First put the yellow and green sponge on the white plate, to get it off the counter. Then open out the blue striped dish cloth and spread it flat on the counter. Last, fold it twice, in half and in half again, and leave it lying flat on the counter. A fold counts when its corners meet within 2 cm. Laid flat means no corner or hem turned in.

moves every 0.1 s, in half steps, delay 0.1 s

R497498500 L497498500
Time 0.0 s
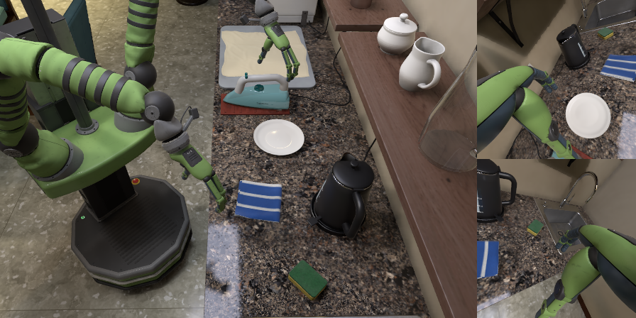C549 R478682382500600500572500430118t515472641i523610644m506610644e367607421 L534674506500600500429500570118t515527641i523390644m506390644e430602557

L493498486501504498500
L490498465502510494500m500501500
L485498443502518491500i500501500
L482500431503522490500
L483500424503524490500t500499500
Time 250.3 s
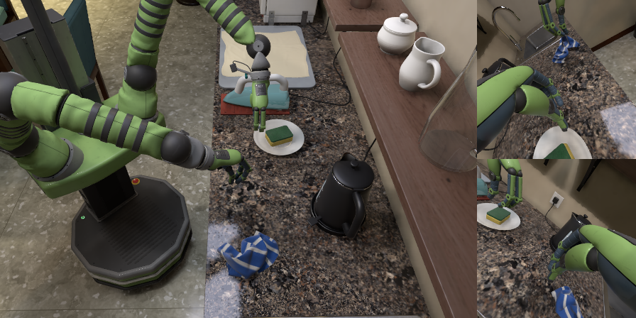C549 R499699404519598507594480529003t515533646i523550644m506550643e376619401 L519703469501600503488497599029t515481647i523437644m506437644e446603537

R481518461505476491500t500496500i500502500m500502500 L479492459504532498500t500501500i500499500
R478522461505476491500 L478494458504532498500
R478524461505476491500t500497500i500502500m500502500 L478494458504532501500t500501500m500499500
R478526461505476491500 L479494457504534501500
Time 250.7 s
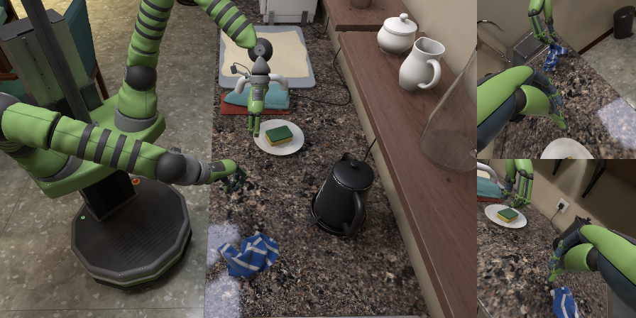C549 R496703398522597511588475541008t515530646i523553644m506553643e373625390 L516702463503600505506495600030t515482647i523436644m506437644e447603532

R481528461505476491500t500497500i500502500m500502500 L477494455504534501500t500501500i500499500m500499500
R481532461505474491500 L476496457504536498500
R481532461505474491500t500497500i500502500m500502500 L474496456504536498500t500501500i500499500m500499500
R479534462505474491500i500501500 L474496456504538498500
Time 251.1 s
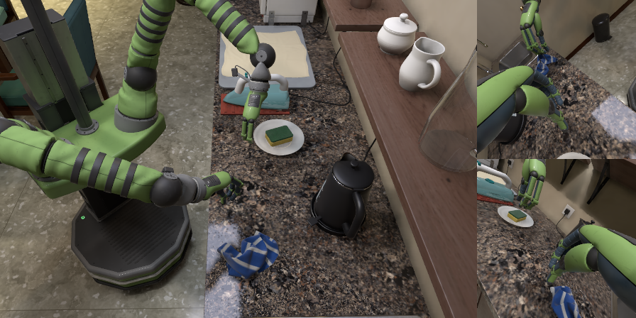C549 R493707392525595517580470552012t515528646i523555644m506555643e371632381 L513702456504600507525492597032t514483647i523435644m506435644e449604525

R479534462504476493500t500498500i500501500 L474496456506538499500t500501500i500499500m500499500
R478534464504476493500m500501500 L472496456506538499500
R480538465504476495500t500498500i500501500 L470496457506538499500t500502500i500499500m500499500
R481540466503476497500 L468498458504538498500
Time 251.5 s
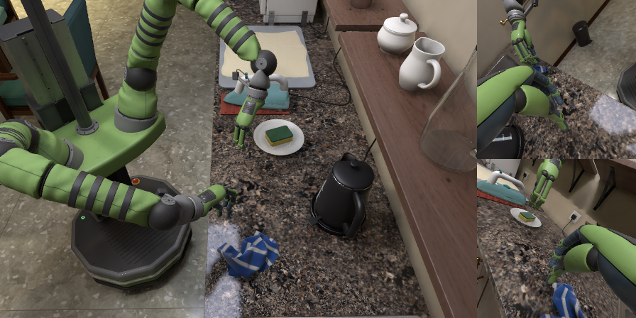C549 R490713387526594522571466561015t515527646i523556644m506556643e371640373 L509701449506599509544490589034t514483647i523434644m506434644e451605518

R483544468503478500500 L469500459504540498500i500499500m500499500
R483548468501478498500 L468500460504540498500
R483548470501480498500t500499500i500501500m500501500e522552482 L466500459505540497500t501501500i500499500m500499500
R484548472501480498500e523552485 L465500461505538494500
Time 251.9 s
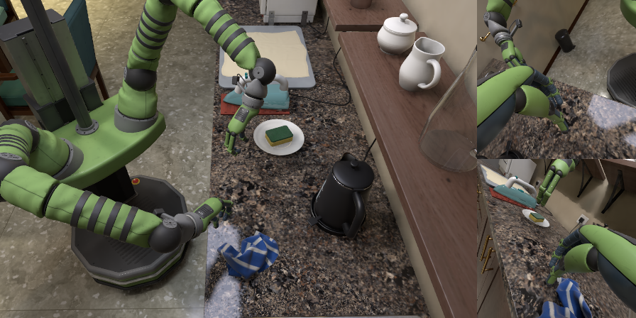C549 R488720381524593526563464569016t515525646i523557644m506557644e373648368 L504701442509599509562487577037t514485647i523433644m506433644e452606512

R486546476501482498500e523550488 L462500461506538489500i500499500m500499500e486504457
R486544476501484498500e521550487 L461502463507536485500e476498454
R488536480501486498500e519542490 L460504464507536482500t500501500i500499500m500499500e464496449
R492522488 L462506464507536479500e460496448
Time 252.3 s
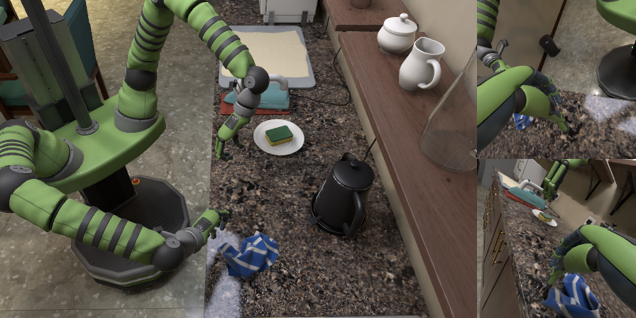C549 R486727377522593529555463575018t515525646i523558644m506557644e376656366 L499702436517598510576481562038t515486647i523432644m506432644e450607506

L464508465507536479500t500502500i500499500m500499500e457498449
L463508467507536479500e454498449
R499500502 L460512467507536479500i500499500m500499500e451500449
L460514467507536479500e447500448
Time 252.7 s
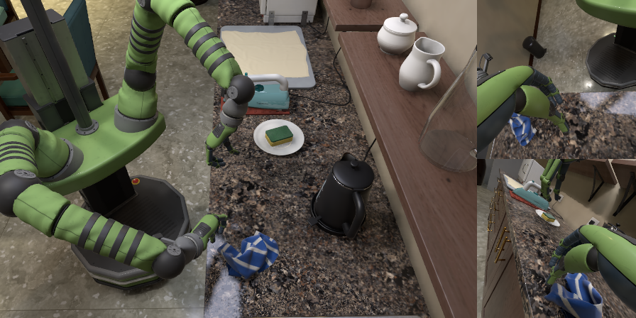C549 R485730376522593530553463576018t515525646i523558644m506557644e377659365 L494703430529595509584470546041t515487647i523431644m506431644e443606499

L460518467507536479500i500499500m500499500e444502449
L461518468507536479500e442504447
L460520470505534481500t500501500i500499500m500499500e440506448
L461522468507534482500e437508448
